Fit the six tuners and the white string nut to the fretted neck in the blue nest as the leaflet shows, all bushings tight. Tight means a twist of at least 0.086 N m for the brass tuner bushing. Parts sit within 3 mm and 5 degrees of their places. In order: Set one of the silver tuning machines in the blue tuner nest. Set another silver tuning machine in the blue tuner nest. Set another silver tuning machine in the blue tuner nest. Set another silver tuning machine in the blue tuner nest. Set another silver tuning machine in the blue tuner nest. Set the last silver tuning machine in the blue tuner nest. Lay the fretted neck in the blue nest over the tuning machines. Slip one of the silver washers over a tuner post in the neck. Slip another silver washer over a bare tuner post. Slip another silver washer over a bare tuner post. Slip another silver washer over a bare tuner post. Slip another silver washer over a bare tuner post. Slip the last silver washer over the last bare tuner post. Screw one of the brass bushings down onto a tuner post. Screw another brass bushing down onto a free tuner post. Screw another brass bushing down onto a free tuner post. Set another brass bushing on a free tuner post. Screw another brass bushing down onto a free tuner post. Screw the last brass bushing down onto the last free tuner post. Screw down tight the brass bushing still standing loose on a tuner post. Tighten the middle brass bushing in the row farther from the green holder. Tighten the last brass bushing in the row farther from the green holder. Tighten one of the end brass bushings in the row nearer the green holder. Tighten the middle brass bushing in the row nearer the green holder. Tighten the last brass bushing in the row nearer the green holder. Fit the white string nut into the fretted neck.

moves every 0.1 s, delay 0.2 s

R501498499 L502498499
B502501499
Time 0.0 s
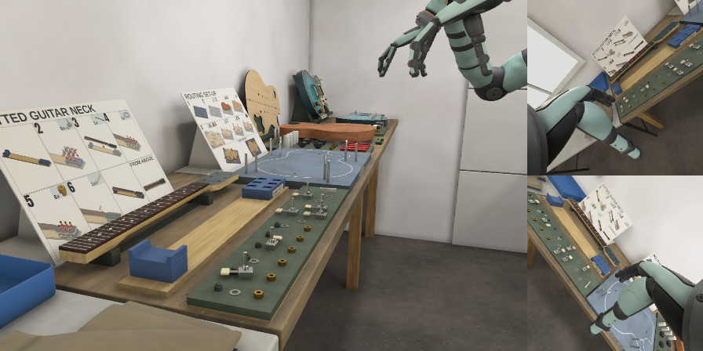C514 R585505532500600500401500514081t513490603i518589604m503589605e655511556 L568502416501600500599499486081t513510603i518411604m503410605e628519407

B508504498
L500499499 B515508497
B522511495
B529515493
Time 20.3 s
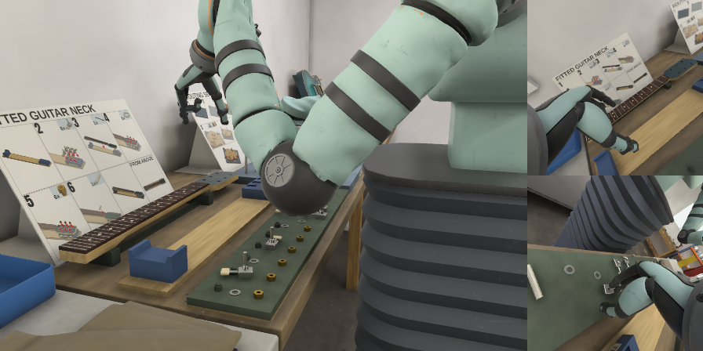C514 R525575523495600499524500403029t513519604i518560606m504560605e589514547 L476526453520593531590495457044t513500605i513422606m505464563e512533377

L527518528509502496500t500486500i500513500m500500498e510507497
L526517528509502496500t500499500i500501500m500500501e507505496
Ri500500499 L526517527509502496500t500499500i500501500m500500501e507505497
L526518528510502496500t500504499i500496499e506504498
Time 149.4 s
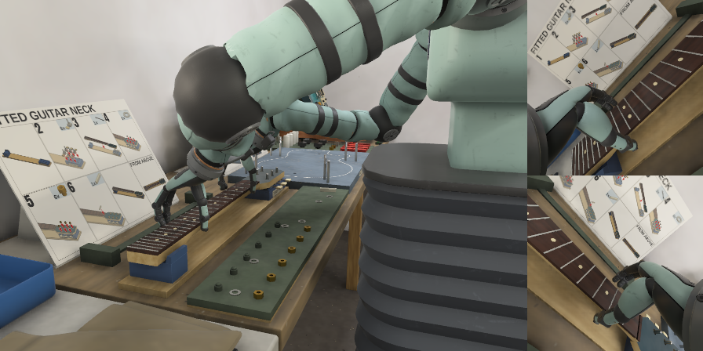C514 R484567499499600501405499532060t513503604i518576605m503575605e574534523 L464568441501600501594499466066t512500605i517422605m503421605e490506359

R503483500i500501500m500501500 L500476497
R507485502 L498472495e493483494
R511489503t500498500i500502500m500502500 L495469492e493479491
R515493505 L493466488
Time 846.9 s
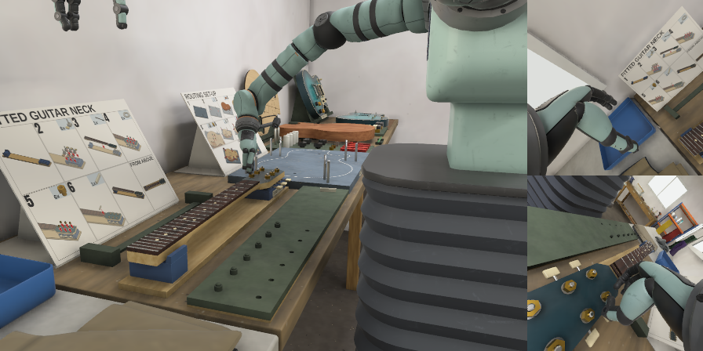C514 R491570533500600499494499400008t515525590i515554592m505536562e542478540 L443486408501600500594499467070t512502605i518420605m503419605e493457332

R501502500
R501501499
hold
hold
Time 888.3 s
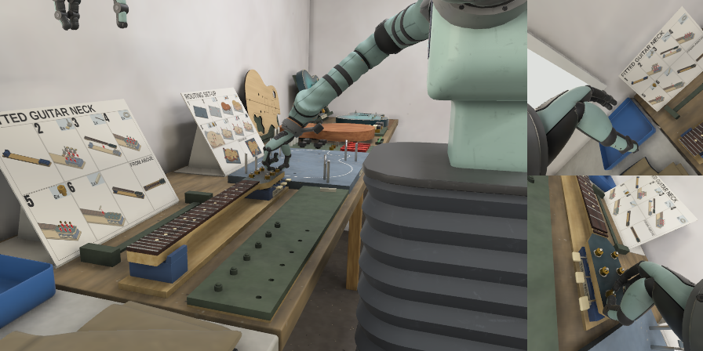C514 R508572550500600499404500472003t514527591i516548592m506537553e584477560 L443486408501600500594499467070t512502605i518420605m503419605e493456332

R502499498500509500500e502502500
R502500498500513500500e525524502
R502500499500517500500e526528501
R502499499501518500500e519526499
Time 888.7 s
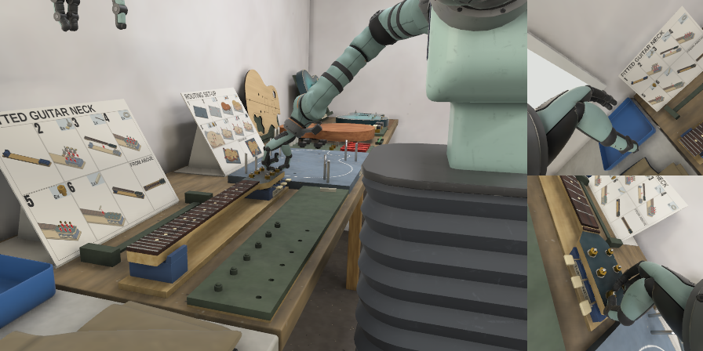C514 R508572550500600499401500489003t513527590i516548592m506537553e585477560 L443486409501600500594499467070t512502605i518420605m503419605e493456332

R502499500501519500500e514520498
R501499500501517501500
R501499500501513501500
R501499500500508500500
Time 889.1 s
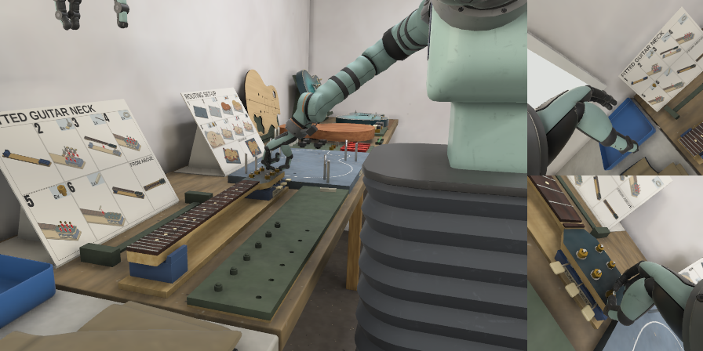C514 R508572550499600499401499515003t513527590i516548592m506537553e592486560 L443486409501600500594499467070t512502605i518420605m503419605e493457332

hold
hold
hold
R501499499500503500500
R501499499500507500500
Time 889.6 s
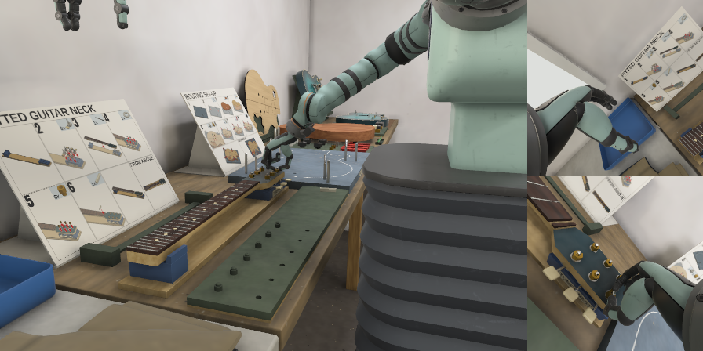C514 R508572550499600499402500522003t513527590i516548592m506537553e592487559 L443486409501600500594499467070t512502605i518420605m503419605e493457332

R501499500500511500500
R501499500500513500500
R501499499501513500500
R501499499501513500500
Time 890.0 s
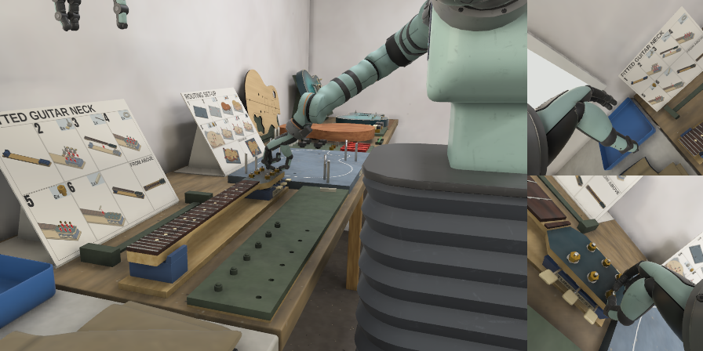C514 R508572550499600499406500534003t513527591i516548592m506537553e593490559 L443486409501600500594499467070t512502605i518420605m503419605e493457332

R501499499500513500500
R501499500500513500500
R501499499500513500500
R501499499500513500500
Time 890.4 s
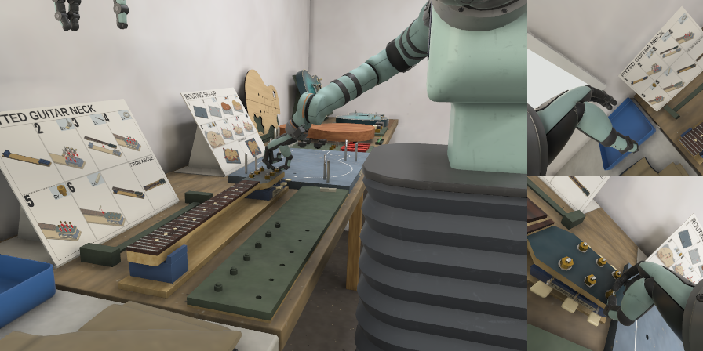C514 R508572550499600500414500552003t513527591i516548592m506537553e592493558 L443486409501600500594499467070t512502605i518420605m503419605e493457332

R501499499500511500500t505515492m500501499
R501500499500508500500
R501500499500505501500
hold
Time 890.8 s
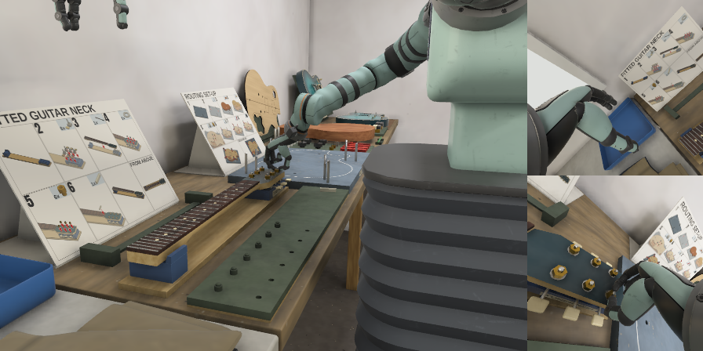C514 R508571550500600500425500566003t512527591i516548592m506538553e591496557 L443486409501600500594499467070t512502605i518420605m503419605e493457332

hold
R501500499500504499500
R501500499500508499500
R501500499500510500500
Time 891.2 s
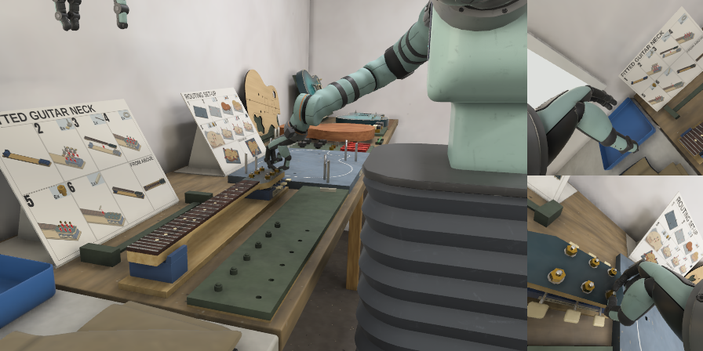C514 R508572550499600500427499569004t512527591i516548592m506538552e591497557 L443486409501600500594499467070t512502605i518420605m503419605e493457332

R501499499500510500500
R501500499500510500500
R501500499500510500500t507516491
R501500499500506500500
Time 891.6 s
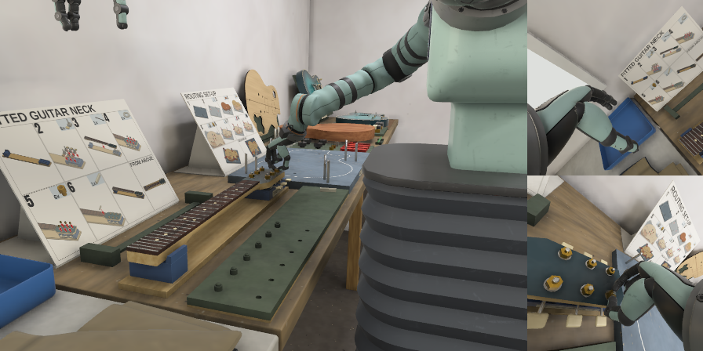C514 R508571550499600500438500578004t512527591i516548592m506538552e589499555 L443486409501600500594499467070t512502605i518420605m503419605e493457332

hold
hold
Rt504508496i501492495
Rt499500500i500499500
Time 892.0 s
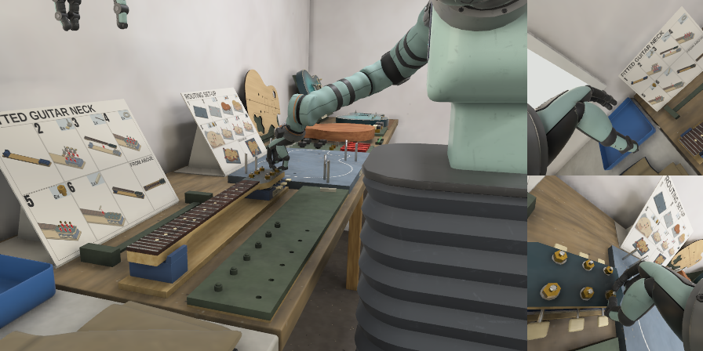C514 R509571550499600500443500582004t512527591i516548592m506538552e588500555 L443486409501600500594499467070t512502605i518420605m503419605e493457332

Rt500499500i500501500
Rt500498500i500502500
Rt500497500i500503500
Rt500496500i500503500
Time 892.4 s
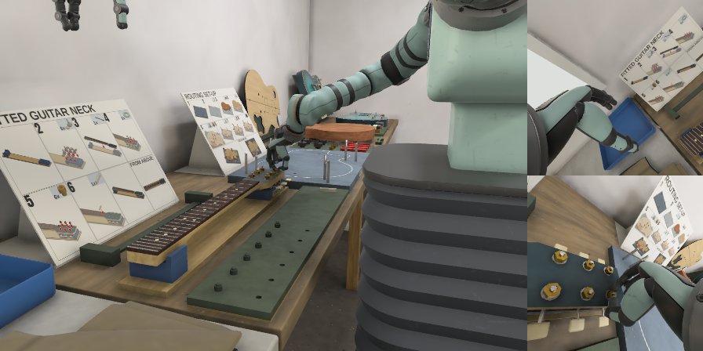C514 R508572550499600500443500582005t511526590i516549592m506538552e588501555 L443486409501600500594499467070t512502605i518420605m503419605e493457332

R501498500t500496500i500504500
Rt502500500i500504499m500499504
Ri499503499m500498506
Rt503502500m500499507
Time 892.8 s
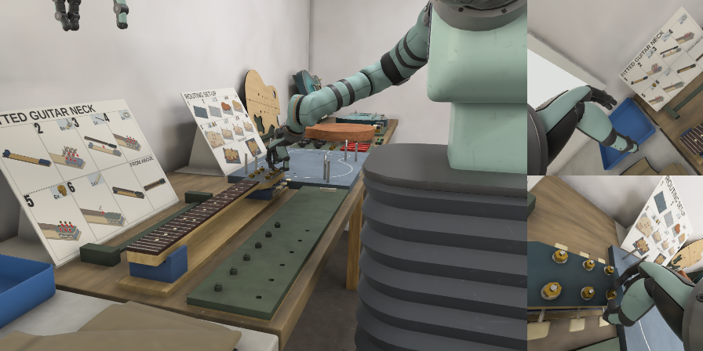C514 R509572550499600500444500583011t511522590i515553592m506538553e588500555 L443486409501600500594499467070t512502605i518420605m503419605e493457332

Ri499500500m499500506
hold
Rt501501500m500500503
R501499499500497500500
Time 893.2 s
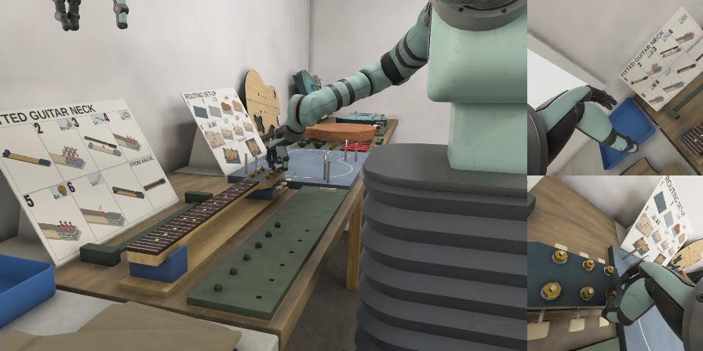C514 R509572550499600500444500583009t514524590i514555592m505537561e588500555 L443486409501600500594499467070t512502605i518420605m503419605e493457332

R501498499500491500500m500500501
R501498500500485500500e505488505
R500498500500479501500e506485506
R500499500500478501500
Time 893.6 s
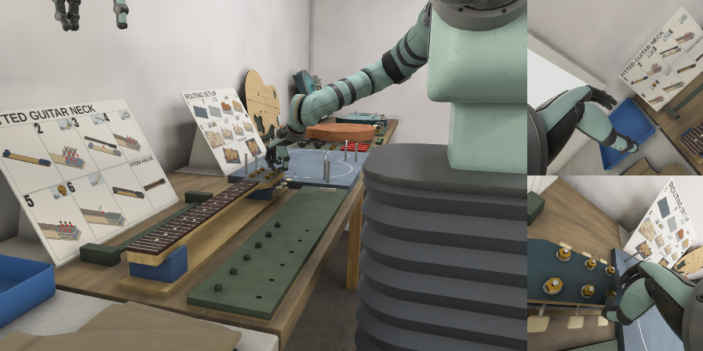C514 R508572550500600500433500574009t515524590i515555592m505536562e590498556 L443486409501600500594499467070t512502605i518420605m503419605e493457332

R501499499500482500500
R501498499500488500500
hold
R501498500499499500500
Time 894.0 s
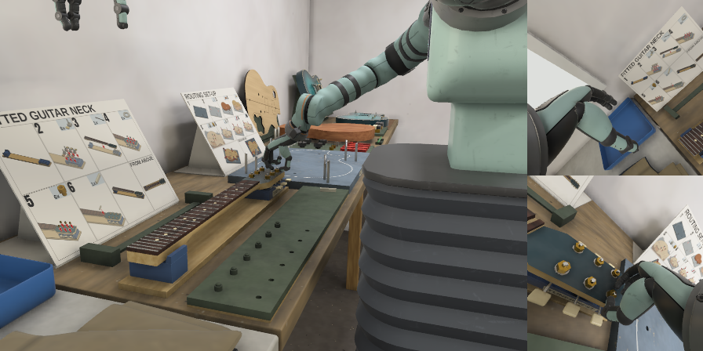C514 R508572550499600500416499554009t515524590i515555592m505536562e592493558 L443486409501600500594499467070t512502605i518420605m503419605e493457332

hold
R501499499500500500500t500504500i501495500
hold
Ri501495500
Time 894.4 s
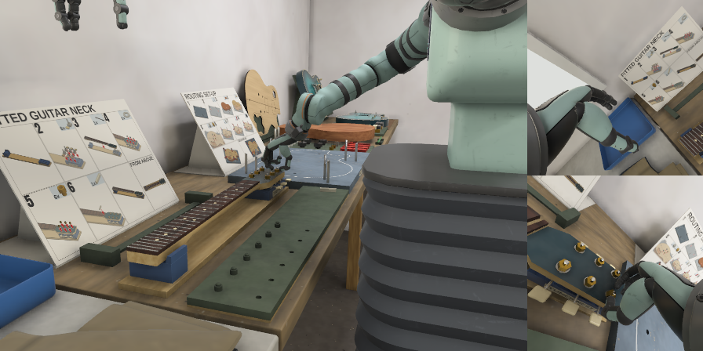C514 R508572550499600500415500553008t515525590i515554592m505536562e592493558 L443486409501600500594499467070t512502605i518420605m503419605e493457332

Rt500498500i500495500
R500498500i500495500
Rt500502498i500497498
Rt501509495i502492494m500500498
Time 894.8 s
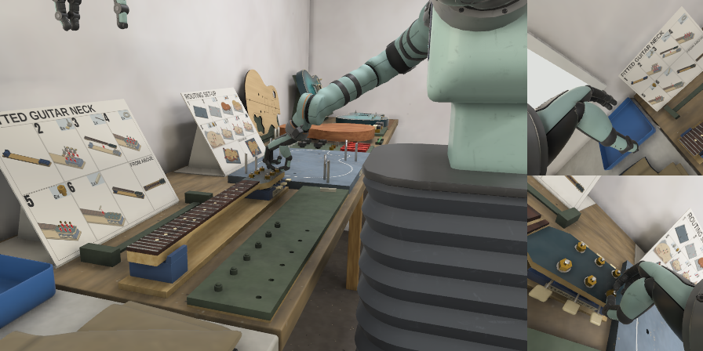C514 R508572550499600500415500553005t515525591i515549592m505536562e592493558 L443486409501600500594499467070t512502605i518420605m503419605e493457332

Rt502515492i503488490m500500497
Rt502516492i503487491
Rt502517492i503485491m500500497
Rm500500497
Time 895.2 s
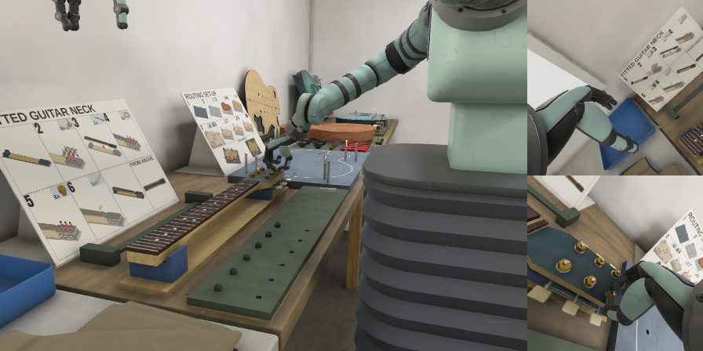C514 R508572550499600500415500553003t515526590i516548591m505537560e592493558 L443486409501600500594499467070t512502605i518420605m503419605e493457332

Rt502517491i503485490
Rm500500497
R501499500500501500500
R501499499500504500500
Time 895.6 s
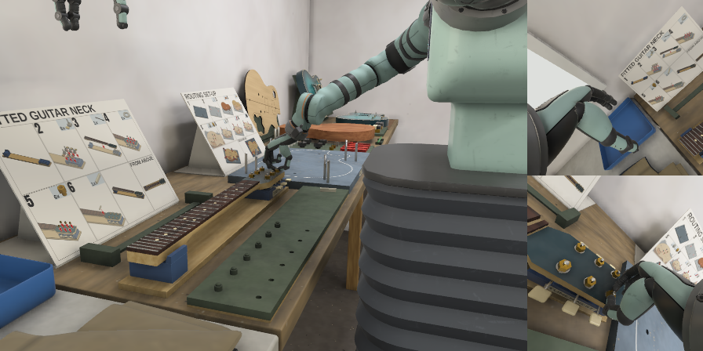C514 R508571550499600500415500553003t515527591i516548592m505537557e592493558 L443486409501600500594499467070t512502605i518420605m503419605e493457332

R501499499500507500500m500500498
R501499499500509500500
R501499499500510500500
R501499499500511500500m500501499
